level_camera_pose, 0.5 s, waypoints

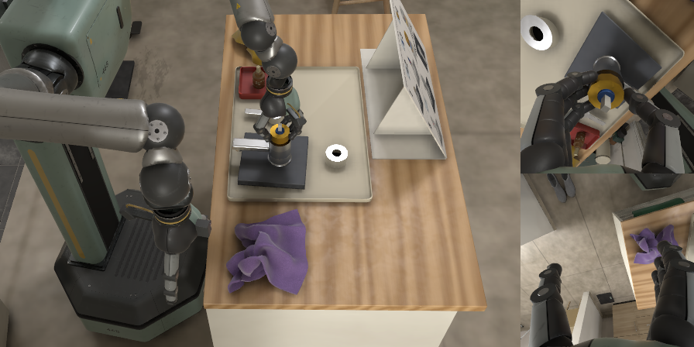R -157 987 557, 0 100 0, 21 0 98, 126, tips 0 -75 145, 23 74 147, 0 74 147, -23 74 147. L 22 1173 1011, 0 100 0, -89 0 -45, 45, tips 0 31 144, 23 -22 146, 0 -32 147, -23 -22 146. Base. Camera 1301, -2 80 60, 100 2 0
R461747389500600500521500598126t500500500i500500500m500500500r500500500 L506793503500600500411500455045t500500500i500500500m500500500r500500500 B500500500

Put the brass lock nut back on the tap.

L506793503500600500496500400065t500511500i500483501m500492500r500484501
